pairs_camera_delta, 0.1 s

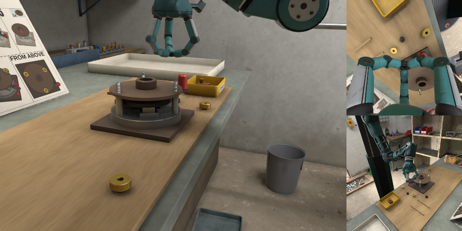R -6 -143 706, -3 94 34, 14 34 -93, 16, tips 0 -17 135, 14 8 136, -13 7 136. Base. Camera 237, 2 -94 -34

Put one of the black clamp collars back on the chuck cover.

position x=+3 y=+15 z=-49 rotation rx=-0.3 ry=-3.7 rz=-1.7 grip=-15 thumb thumb_x=+0 thumb_y=+4 thumb_z=-3 index index_x=-8 index_y=-4 index_z=-6 middle middle_x=+8 middle_y=-4 middle_z=-5
